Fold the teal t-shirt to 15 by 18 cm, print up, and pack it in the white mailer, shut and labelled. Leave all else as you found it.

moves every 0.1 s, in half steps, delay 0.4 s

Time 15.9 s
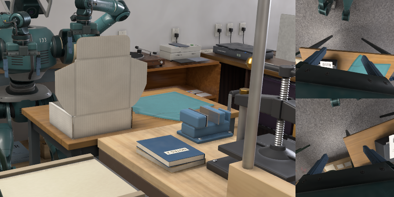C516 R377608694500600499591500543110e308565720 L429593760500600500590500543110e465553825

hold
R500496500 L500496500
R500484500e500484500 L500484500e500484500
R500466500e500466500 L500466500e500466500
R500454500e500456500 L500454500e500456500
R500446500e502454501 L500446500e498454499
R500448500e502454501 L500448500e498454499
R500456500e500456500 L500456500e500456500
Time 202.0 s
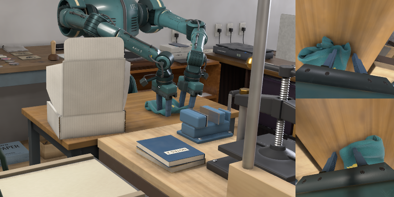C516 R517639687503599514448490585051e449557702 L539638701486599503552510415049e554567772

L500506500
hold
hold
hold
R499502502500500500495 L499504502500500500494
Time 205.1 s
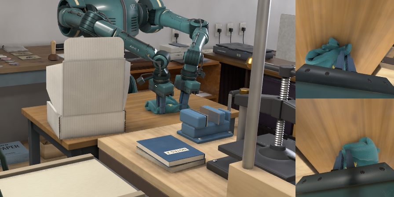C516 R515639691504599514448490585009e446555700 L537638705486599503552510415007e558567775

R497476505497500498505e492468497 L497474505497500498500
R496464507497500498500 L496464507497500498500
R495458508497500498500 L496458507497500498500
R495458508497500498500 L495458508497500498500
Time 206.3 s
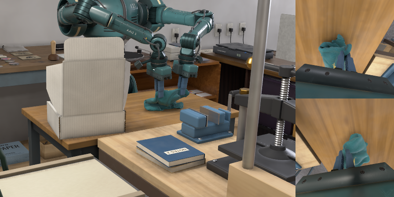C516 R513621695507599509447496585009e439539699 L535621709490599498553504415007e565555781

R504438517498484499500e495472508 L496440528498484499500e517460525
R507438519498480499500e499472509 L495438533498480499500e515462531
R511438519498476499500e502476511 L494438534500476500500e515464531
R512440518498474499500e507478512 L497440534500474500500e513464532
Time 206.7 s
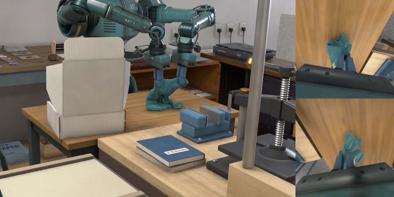C516 R512610698507599507445498583009e436532700 L533610713491600496555502417007e567548785

R512444518500472500500e508482513 L497444534500474500500
R512450518500474500500e511484512 L495448533500474500500
R513456516500476500500 L495456530500474500500
R515462517500476500500 L497462527500476500500
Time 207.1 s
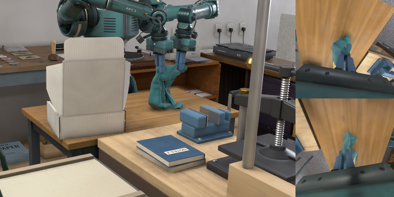C516 R513597702507600507432500574009e437527702 L532596720492600494568501427007e571540792

R515466514500476500500 L495466526500476500500
R515468514501476498500 L496468524500476500500
R515470514501476498500 L496470524500476500500
R515470514500474500500 L496470524502476501500
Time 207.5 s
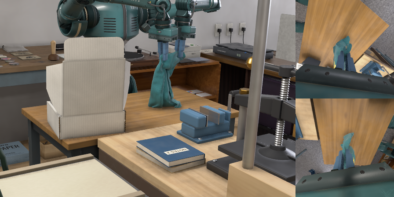C516 R516586706506600508420500559008e439524705 L532586727494600492581500441007e572535797

R516470515500474500500 L495468523502476501500
R516472515500476500500e522490517 L496470521500476500500
R516472515500476500500 L496472521500474500500
R518472516500474500500 L495474523500474500500
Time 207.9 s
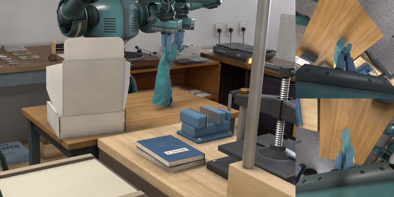C516 R519579709505599509410500544008e443523707 L531579732496599491590500456007e573531802

R519474515500474500500 L496474521500474500500e496476517
R519476515500474500500 L495474518500474500500
R518476516500472500500 L495476518502474501500
R520480518500472500500 L496478517502474501500
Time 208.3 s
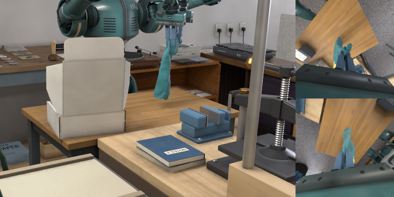C516 R523573712503599510404500527008e448522710 L530573737497600490596500474006e573527805

R521482516500472500500 L496480517500472500500
R521482516500472500500 L496480517500472500500
R522482517501472498500 L496482514500472500500
R522484517501472498500 L497484512500472500500
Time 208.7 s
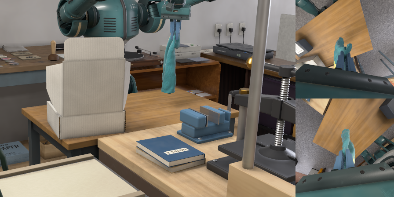C516 R527568715500599510400500507008e453522714 L529567741499600491600500493006e572523808

R522488517498472499500e530498531 L497488512500470500500
R522490517498470499500e530498534 L497490512500470500500e493482510
R523492520500470500500 L498492511500470500500e492482509
R523494520500470500500 L497494508500470500500
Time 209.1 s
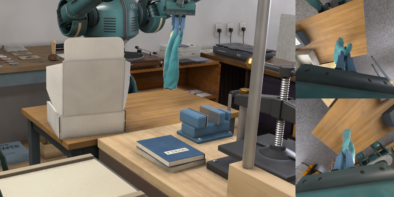C516 R532564719499599510401500487008e460523719 L528563744501600490599500513006e572520810

R522498517500472500500 L498498506500472500500
R515500510500482500500 L499498504500482500500
R505500503
hold
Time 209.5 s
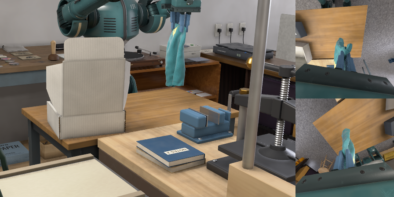C516 R537562723496599510406500465008e467523726 L528561747504599491594500535006e570517812

hold
hold
hold
hold
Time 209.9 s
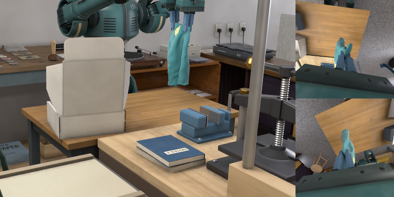C516 R539562724495599509410500455008e470525729 L528561748505599491589500545006e570516812

hold
hold
hold
hold
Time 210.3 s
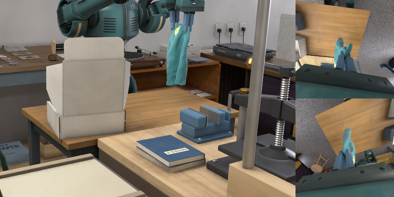C516 R539562724495599509410500456008e470524729 L528561748505600491589500545006e570516812

R500500500500498500500
hold
hold
hold
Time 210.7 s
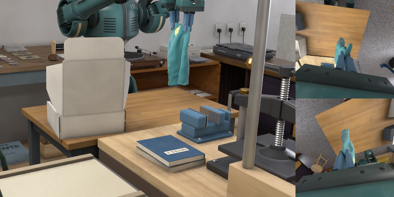C516 R539562724495599509410500456008e470524729 L528561748505600491589500545006e570516812

hold
hold
hold
hold
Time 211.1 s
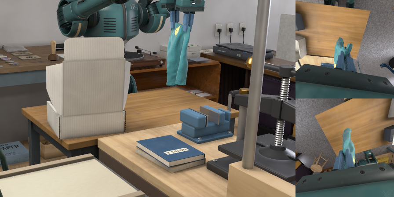C516 R539562724495599509411500455008e470524729 L528561748505600491589500545006e570516812

hold
hold
hold
hold
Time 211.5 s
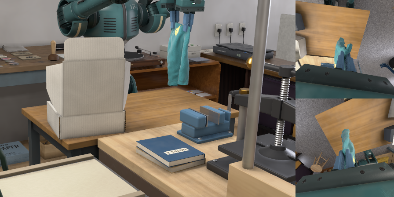C516 R539562724495599509411500455008e470524729 L528561748505600491589500545006e570516812

hold
hold
hold
hold
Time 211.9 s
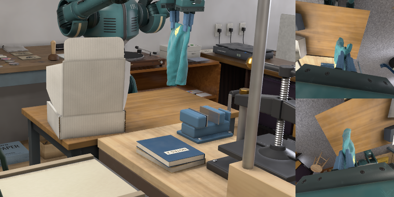C516 R539562724495599509411500455008e470524729 L528561748505600491589500545006e570516812

hold
hold
hold
hold
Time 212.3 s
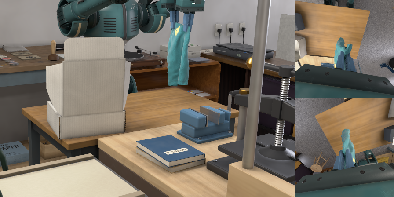C516 R539562724495599509411500455008e470524729 L528561748505600491589500545006e570516812

hold
hold
hold
hold
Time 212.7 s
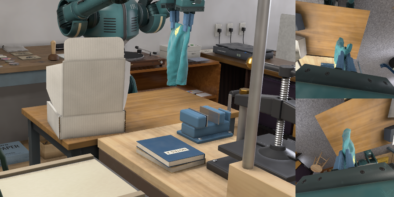C516 R539562724495599509411500455008e470524729 L528561748505600491589500545006e570516812

R518502512504500493500 L518502509503500495500
R536504521506500487500 L536504521508500488500
R541508524507500485500 L541508524507500485500
R535512520507500485500 L535512523507498485500
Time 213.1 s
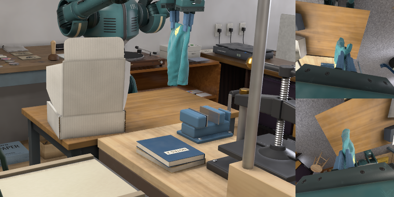C516 R539562724495599509411500455008e470524729 L528561748505600491589500545006e570516812

R525514516506500487500 L525514516506500487500
R520516513506500487500 L520516513506500487500
R517518511507500490500 L515518510507500490500
R512520508505500492500 L512520508505500492500e497496498
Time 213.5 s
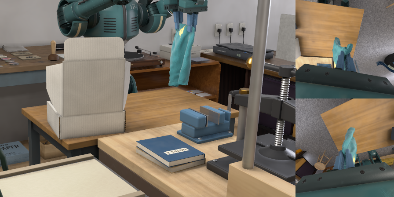C516 R546563728504599513411509455008e472527731 L535562751513599495589491545006e571517815

R507522504504500493500 L507522504504500493500
R502522501503500495500e489504481 L502522504502500494500
R495526497502500497500e482500476 L494526498501500496500
R487530494502500497500 L487532494
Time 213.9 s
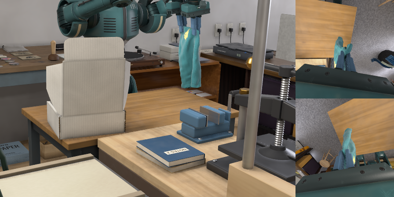C516 R550567731512598517412518456008e471529728 L539566754521598500588482544006e571517815

R477536488 L479536489501500498500
R470540483 L469540485501500498500
R466542483501500498500 L464542482
R464544482 L464544482501500498500
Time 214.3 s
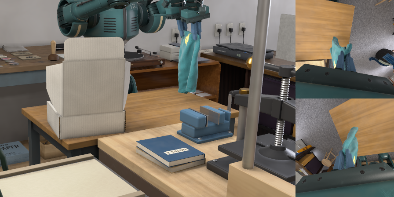C516 R550572731515597519413522457008e467530722 L539571754524597501587478544006e571517813

R465544480 L466544483
R464544482e466512468 L464544482
R464544482e464508472 L464544482
R463544480501500498500 L463546480500500500500
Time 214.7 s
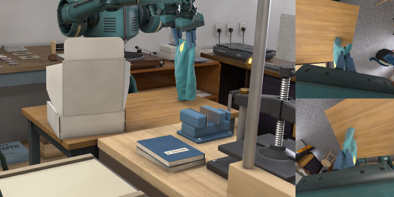C516 R544581728517597520413524457008e459533713 L532580751525597501587476543006e569519804

R460548477 L461548479
R459548478 L458548480e471512450
R459548478 L458546480
R459548478 L456546479500500500500
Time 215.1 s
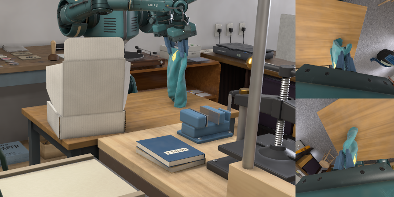C516 R536590724517597520413524457008e451536706 L525590747526596502587476543006e564522794

R459546476 L458548477
R458546477501500498500e458514480 L458548477501500498500
R458546477 L459546478
R459544478 L459544478
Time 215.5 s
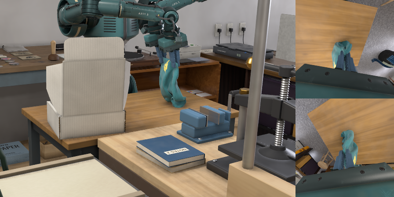C516 R527601719518596520413525457008e443540700 L516600743526596502587475543006e558525783

R459544478 L459542478
R458544477501500498500 L456544479501500498500e457526460
R458544477 L456544479e451524461
R458546477499500497500 L456546479501500498500
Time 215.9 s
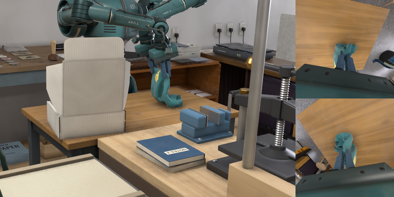C516 R518611715518596520413526457008e434544696 L507610738527596503586474543006e550532773

R458546477501500496500 L458546477501500498500
R458542477 L458542477499500497500
R458540477e461518494 L459540478499500497500
R461538479501500498500e464512496 L461538479501500498500
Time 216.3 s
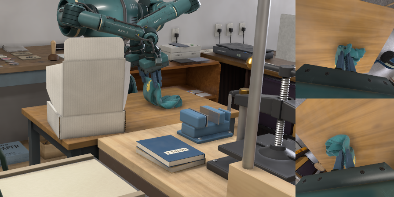C516 R509620710519596521414527457008e425549694 L497620733528596504586473543006e540538765

R464532479 L463532480501500498500
R467526481 L466528483e468538486
R469522485 L470522483e476542489
R474520485 L474520485e481542492
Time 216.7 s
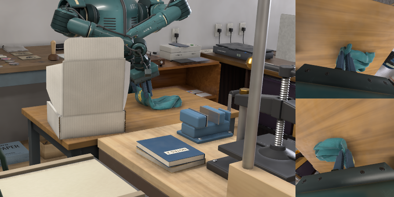C516 R500629705521595521414529457008e417553692 L488629729530595504585471543006e530545760

R478516486 L477516488e484536495
R480514487 L479512489e485530497
R487508494 L488506492
R494504498 L495504497
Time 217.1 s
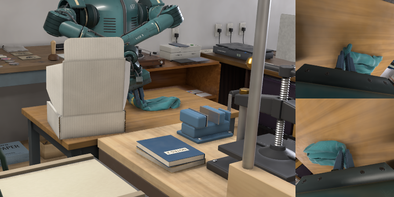C516 R493635702522595522414529457008e411555692 L481634725531595505585470543006e524554757

hold
hold
R498500499500500500511 L500500500499500502513
R500500500499500502522 L500498500499500502524
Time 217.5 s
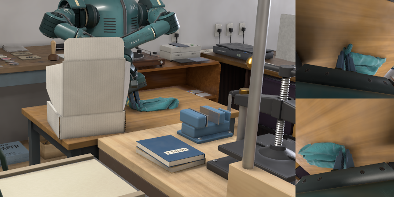C516 R490637700522595522414529457008e409556692 L478636723531595505585470543006e521558757

R501498498498500503500 L501498498498500503500
R503494499497498505510 L500494500497500505513
R500488500497500505500 L502488501497500505500
R500480500497500508504 L502482501496500507504
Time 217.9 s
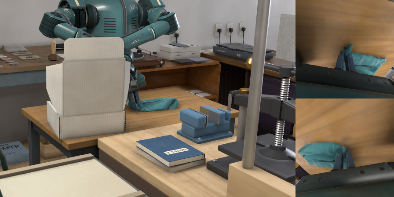C516 R489637700522595522414529458020e409556692 L478637723530595504586471543017e522558757

R502472501496500509500 L502472501496500509500
R503466502495500511504 L502466501495500511504
R503464502493500510500 L502464501495500511500
R503464502493500510503 L503464502495500508503
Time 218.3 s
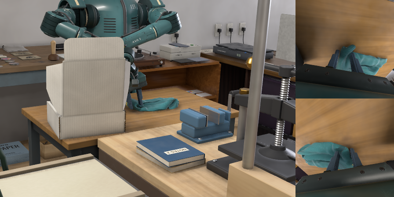C516 R489635700518596520413525457038e411554692 L478635723527596502587475543038e525556758

R508466498496500509500 L505466508495500508500
R515470495497500508503e528478504 L506470513497500508503
R524472496496500507500e534478506 L510472518497500508500
R529472500496500507503e541480507 L516472523497500508503
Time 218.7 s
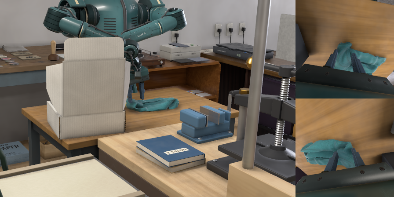C516 R490628700511598516412517456045e414549692 L478628723519598499588483544045e532552760

R535472501497500508500 L523472527496500507500
R540472505497500508503 L527472527497500505503
R546474506497500505500 L534474529498500506500
R552474508497500505503 L537474531498498506503
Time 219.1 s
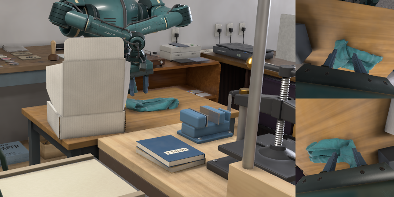C516 R494622699505599513411510456051e421545693 L480621727514599496589490544051e539549763

R556474510497500505500 L542474534498498506500e552480541
R558474514497498505503 L545474537497500505503
R561474513498500503500e567490529 L549474539
R560476515498500503500 L548476536499500504500
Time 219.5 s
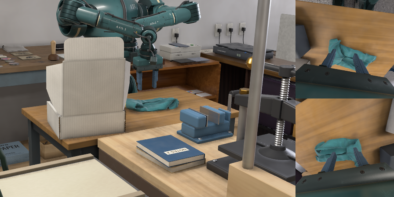C516 R503616700500599511410505456057e432543696 L487615733509599493589495545057e550545769

R538486511 L532486523501500503500
hold
hold
R499500497
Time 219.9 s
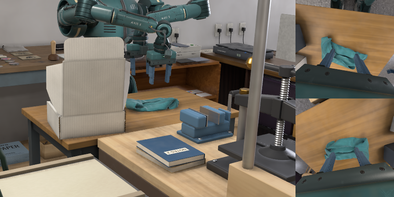C516 R516610702496599510410501456060e446541702 L497610740505599491589499545060e562542780

hold
hold
R513506509501498498500 L515506503501498498500
R530512517 L532512506501496498500
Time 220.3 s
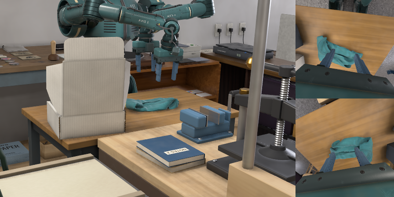C516 R519609703496600509411500455060e448541703 L499608742504600491589500545060e563542782

R544516524502496497500 L546518511502496497500
R552518529502494497500 L552522512502496497500
R554522530502494497500e549522532 L555524514503494495500
R559524534503494495500e554522538 L560524515503492495500
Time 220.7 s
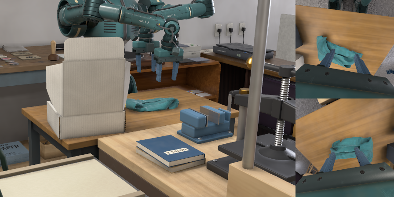C516 R521610704496599509411501454060e450543704 L501609743505600492589499546060e565542783

R561524535502494494500 L562524514503494495500
R559522534502494494500 L562524514503494495500
R559520531502494494500 L561522513502494494500e519506534
R552520529503494495500 L554520512501494496500e515502531
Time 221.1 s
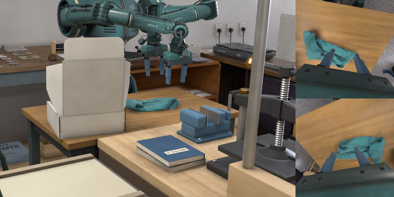C516 R532614710498599511413504451060e461547710 L513614745508599494587496549060e571545790

R546518525502494497500 L546518511502496497500
R537514520502496497500 L537514510502496497500
R521508511 L523508505
R507502504
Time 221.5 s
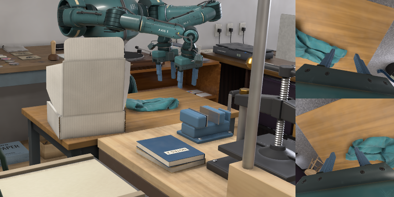C516 R545619717501599513415508447060e472554720 L526619748512599496584492553060e575546798

R500500500498500499500
hold
hold
R496500488499516502495 L499502494496504502496
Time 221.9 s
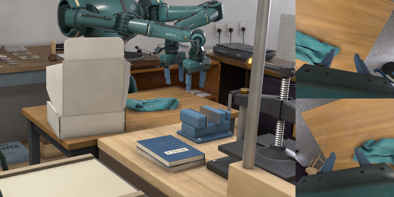C516 R551621721502599514417510445060e477558727 L532621749514599497583490555060e577547801

R491500477498532503500 L497504491493508503500
R489500474497538505495 L498506489492510502495
R489500476497538505500 L498508489491510503495
R486500477497540505495 L498508489491510503495
